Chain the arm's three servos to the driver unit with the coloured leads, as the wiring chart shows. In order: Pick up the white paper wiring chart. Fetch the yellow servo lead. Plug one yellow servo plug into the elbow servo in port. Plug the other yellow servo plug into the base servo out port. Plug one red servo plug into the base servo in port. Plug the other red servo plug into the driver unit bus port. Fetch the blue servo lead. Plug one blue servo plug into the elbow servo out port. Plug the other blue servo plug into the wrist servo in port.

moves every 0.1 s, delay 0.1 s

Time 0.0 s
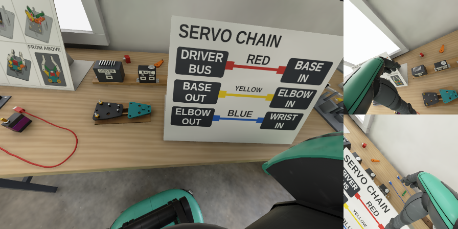C554 R559503322500600501463499593096t515488623i521606624m504606625r487607622l472604602e621501251 L465498309500600500538500407096t515512623i521394624m504394625r487393622l472396602e413481236

hold
R500497499 L500497499
R501491498e502497504 L501491498e499502508
R501484498501500500500e504491505 L501483497501500500500e499499511
R501477498e504482503 L501477498e500493510
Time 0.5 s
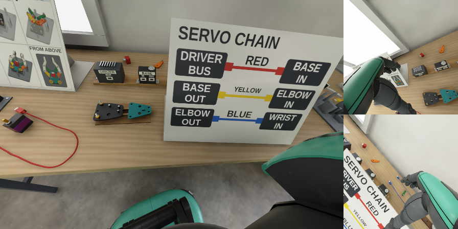C553 R559502323500600502463498593096t515488623i521606624m504606625r487607622l472604602e621502254 L465498309500600500538500408096t515512623i521394624m504394625r487393622l472396602e412485239

R500474497e502475500 L501473498e503489508
R500473498e501472498 L501473498e505488507
R500476500e501474497 L500477500e504487504
R500479501e502476497 L499479501e504486502
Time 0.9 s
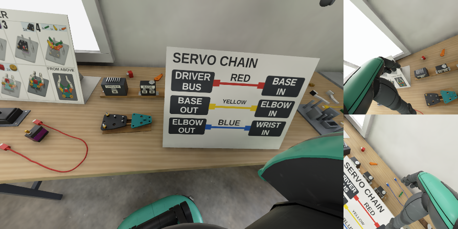C550 R556504328500600502462498593096t515488623i521606624m504606625r487607622l472604602e619503259 L463499314500600501539501408096t515512623i521394624m504394625r487393622l472396602e411491247

R500480501e502476497 L500479501e504486501
R500479500e502475497 L500479500e504485501
R500478500e502475497 L500479500e503485501
R500477500e501474497 L499478500e504485501
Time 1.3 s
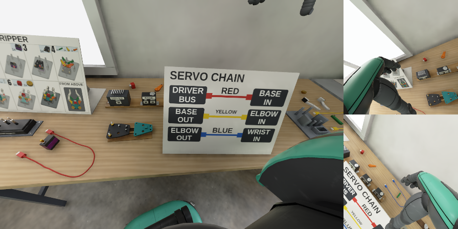C548 R554506333500600502462498592096t515488623i521606624m504606625r487607622l472604602e618504263 L460501318500600501539501408096t515512623i521394624m504394625r487393622l472396602e411496251

R499480500e501476497 L500481500e503486501
R499481501e501476497 L500482501e504487501
R499481501e501477498 L500481501e504487502
R500480501e501476498 L499480501e505488503
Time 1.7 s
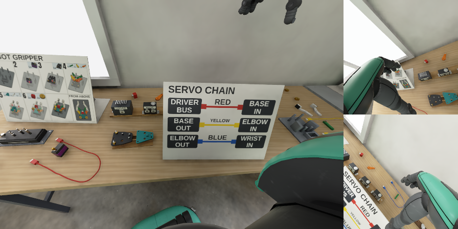C546 R552508337500600502462498592096t515488623i521606624m504606625r487607622l472604602e617504266 L459503323500600500539501408096t515512623i521394624m504394625r487393622l472396602e412501256

R500481501e501476499 L499481501e505489504
R500484501500500500500e502478499 L499485502e504491504
R499490501e502486501 L499491502e504498505
R499497501499500500500e501495502 L499498501499500500500e503504506
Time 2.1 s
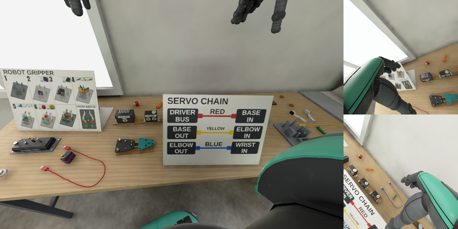C544 R551512341500600502462499592096t515488623i521606624m504606625r487607622l472604602e616505269 L457507327500600501539501408096t515512623i521394624m504394625r487393622l472396602e412508261

Le502505504
R500500501 L500500501
hold
hold
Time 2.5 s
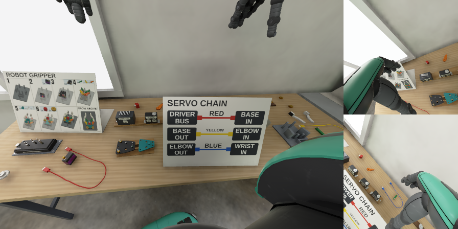C544 R550512341500600501461499592096t515488623i521606624m504606625r487607622l472604602e616505270 L457508327500600499539499408096t515512623i521394624m504394625r487393622l472396602e412509261

hold
B500496498
B499491496
B498485493
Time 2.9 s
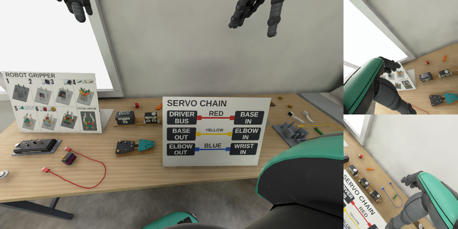C544 R550512341500600501461499592096t515488623i521606624m504606625r487607622l472604602e617505270 L457507327500600500539500408096t515512623i521394624m504394625r487393622l472396602e413509262

B497479490
B497473488
B497468486
B496463483
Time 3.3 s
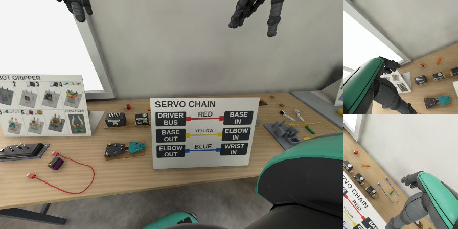C544 R550512341500600501462499592096t515488623i521606624m504606625r487607622l472604602e616505270 L457507327500600500539500408096t515512623i521394624m504394625r487393622l472396602e412509262

B495459481
B495455479
B494452478
B494449477
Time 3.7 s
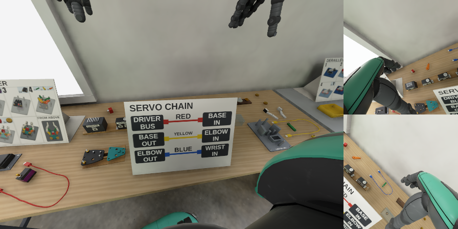C544 R550512341500600501461499592096t515488623i521606624m504606625r487607622l472604602e616505270 L457507327500600500539500408096t515512623i521394624m504394625r487393622l472396602e413509262

B493447476
B493445475
B493444474
B494444474
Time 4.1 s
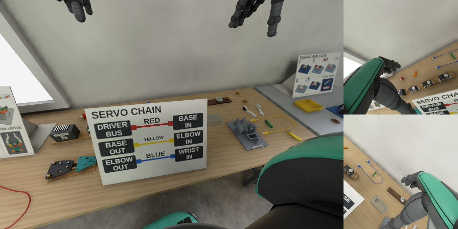C544 R550512341500600501461499592096t515488623i521606624m504606625r487607622l472604602e616505270 L457507327500600500539500408096t515512623i521394624m504394625r487393622l472396602e412509262

B493444474
B493446475
B493447476
B494450477
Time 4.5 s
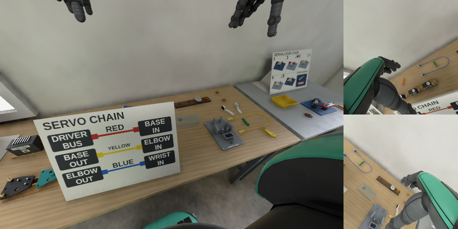C544 R550512341500600501461499592096t515488623i521606624m504606625r487607622l472604602e615505270 L457507327500600499539500408096t515512623i521394624m504394625r487393622l472396602e412509261

B495453479
B495457480
B495460482
B496465484
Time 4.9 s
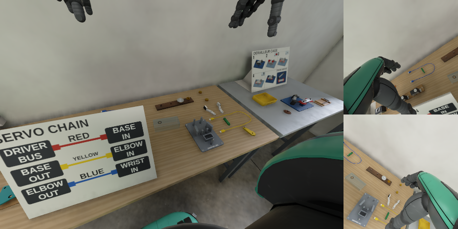C544 R550512341500600501461499592096t515488623i521606624m504606625r487607622l472604602e616505269 L457507327500600499539500408096t515512623i521394624m504394625r487393622l472396602e412509261

B497471487
B497476489
B498481491
B499487494
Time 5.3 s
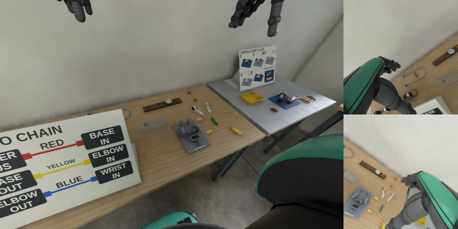C544 R550512341500600501461499592096t515488623i521606624m504606625r487607622l472604602e615505270 L457507327500600500539500408096t515512623i521394624m504394625r487393622l472396602e412509262

B500494497
hold
hold
hold
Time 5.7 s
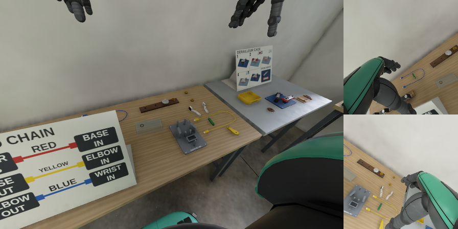C544 R550512341500600501461499592096t515488623i521606624m504606625r487607622l472604602e616505270 L457507327500600500539500408096t515512623i521394624m504394625r487393622l472396602e412509262

hold
hold
L492509496499500500500t500497501i500503501m500503500r500503500l500502501e487501491
L481520491t500492501i500508501m500509500r500509500l500506503e474502481
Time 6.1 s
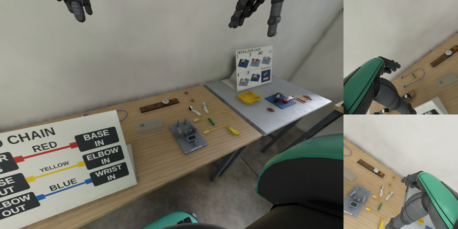C544 R550512341500600501461499592096t515488623i521606624m504606625r487607622l472604602e615505270 L456509326500600499539499408096t515512623i521395624m504394625r487394622l472396602e410509260

L471529486498500499500t500488501i500511501m500512500r500512500l500508504e465502471
L468532484497501498500t500488500i500512500m500512500r500512500e464501465
L467534483497501498500t500489500i500511500m500512500r500512500l500504502e466506465
L468534483497500499500t500492500i500506500m500507500r500506500l501506503e469514468
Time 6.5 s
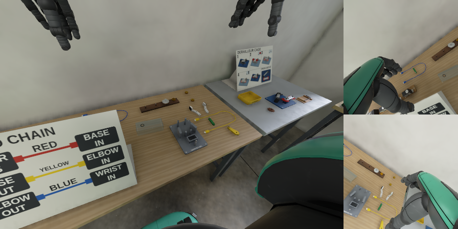C544 R550512341500600501461499592096t515488623i521606624m504606625r487607622l472604602e616505270 L444521320502600496538496408073t515497624i521410625m504409625r488409622l472404606e396510247

L469535484496500499500t500489500i500505500r500507500l501509503
L468534485t500497500i500501500m500502500r500502500
L467535485497501499500t500496500i500502500r500504500l500505501
L467535484497501499500t501483498i500510499m500507499
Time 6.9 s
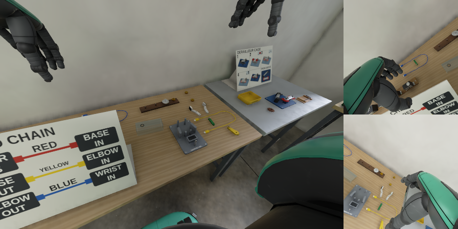C544 R550512341500600501461499592096t515488623i521606624m504606625r487607622l472604602e616505270 L430536313503600492538492408061t515490624i521414625m504413625r488414622l473413609e386520235

L468534483497500498500t499500500i500502500m500502500
L468534484497500499500t500496500i500504500m500503500
L468534484497501499500t499509500i500497500m500499500
L469534485497501499500t500505500
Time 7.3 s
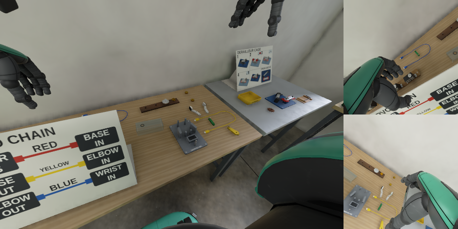C544 R550512341500600501461499592096t515488623i521606624m504606625r487607622l472604602e616505270 L417551306505599488537487408052t515485624i521419625m504417625r488416622l473414609e380528222

L474528487497500499500i500498500
L481520490
L490510495499500500500
hold
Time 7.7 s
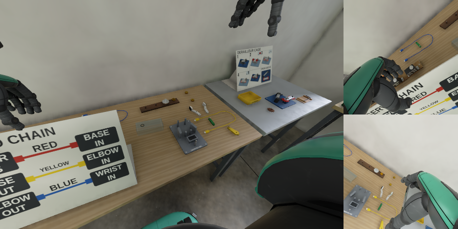C544 R550512341500600501461499592096t515488623i521606624m504606625r487607622l472604602e616505270 L409560302506599485536484408058t515489624i521416625m504416625r488416622l473414609e378532213

hold
hold
hold
hold
L500505499t500495500i500505500m500505500r500505500l500504500
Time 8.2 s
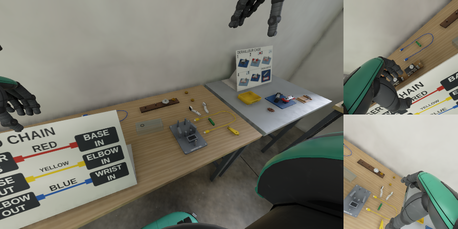C544 R550512341500600501461499592096t515488623i521606624m504606625r487607622l472604602e616505270 L409560302506599485536484408058t515489624i521416625m504416625r488416622l473414609e378532213

L501511498
L501517497t500495500i500505500r500505500l500504500
L500519497i500502500m500500501r500503500l500504500
L500521496t501486498i500507499m500503500l500503500
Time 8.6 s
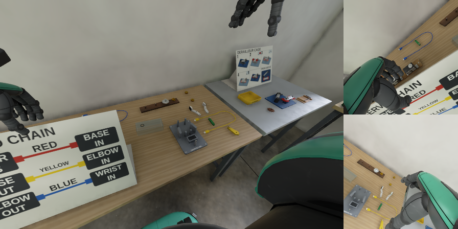C544 R550512341500600501461499592096t515488623i521606624m504606625r487607622l472604602e616505270 L409565301506599485536484408048t515484624i521422625m504421625r488421622l473418609e378533212

L500519496t500497500i500502500m500501500
L500516497t501486498i500508499m500505499
L500511498t499507501i500498501m500501500
L501506499
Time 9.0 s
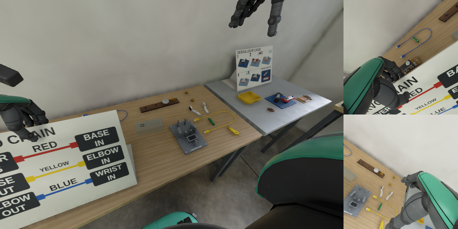C544 R550512341500600501461499592096t515488623i521606624m504606625r487607622l472604602e616505270 L409573300506599485536484408033t516474623i521428625m504424625r488422622l473421609e378536209

Lt499509501
L500500500i500498500
hold
Lt500497500i500504500m500502500r500503500l500502500
Lt500495500i500506500m500505500r500505500l500504500
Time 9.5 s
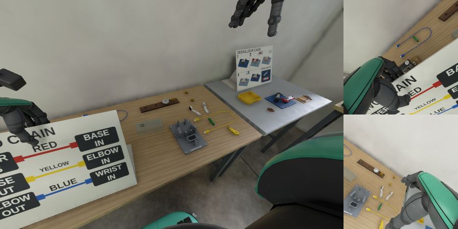C544 R550512341500600501461499592096t515488623i521606624m504606625r487607622l472604602e616505270 L409573300506599485536484408044t515482624i521424626m504424625r488423622l473421609e378536209

Lr500505500l500504500
Lt500495500i500506500m500505500r500505500l500504500
Lt500496500i500506500m500505500r500505500l500504500
Lt500496500i500506500r500505500l500504500
